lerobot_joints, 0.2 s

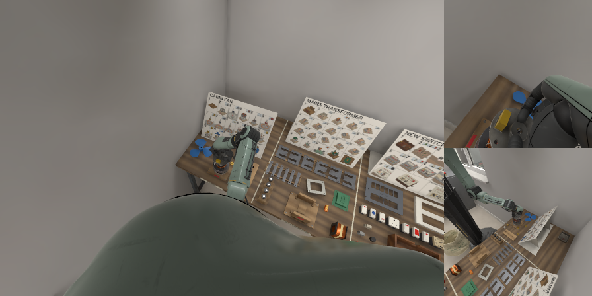R joints 33 19 75 37 -90 -72, 568 -162 137, -9 8 -99, 73 68 -1, 13, tips 22 33 130, 24 76 131, 8 54 76, -14 52 68. Torso joints 834. Base. Head -17 57. Camera 96 -21 1001, 52 -16 -84, -30 -95 0
{"j1.pos": 32.8, "j2.pos": 19.2, "j3.pos": 74.9, "j4.pos": 36.6, "j5.pos": -89.9, "j6.pos": -72.0, "grip.pos": 11, "thumb_x.pos": 22.4, "thumb_y.pos": 33.4, "thumb_z.pos": 129.5, "index_x.pos": 23.9, "index_y.pos": 76.2, "index_z.pos": 130.9, "middle_x.pos": 8.4, "middle_y.pos": 54.0, "middle_z.pos": 75.5, "ring_x.pos": -14.2, "ring_y.pos": 52.2, "ring_z.pos": 67.7, "t1.pos": 834.2, "forward.pos": 0.0, "left.pos": 0.0, "turn_left.pos": 0.0, "pan.pos": -17.3, "tilt.pos": 57.3}

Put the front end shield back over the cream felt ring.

{"j1.pos": 32.6, "j2.pos": 19.4, "j3.pos": 71.7, "j4.pos": 36.6, "j5.pos": -87.4, "j6.pos": -73.7, "grip.pos": 0, "thumb_x.pos": 23.5, "thumb_y.pos": 47.2, "thumb_z.pos": 122.6, "index_x.pos": 26.5, "index_y.pos": 61.1, "index_z.pos": 122.9, "middle_x.pos": 8.4, "middle_y.pos": 54.0, "middle_z.pos": 75.5, "ring_x.pos": -14.3, "ring_y.pos": 52.2, "ring_z.pos": 67.7, "t1.pos": 834.2, "forward.pos": 0.1, "left.pos": 0.0, "turn_left.pos": 0.0, "pan.pos": -17.4, "tilt.pos": 57.3}
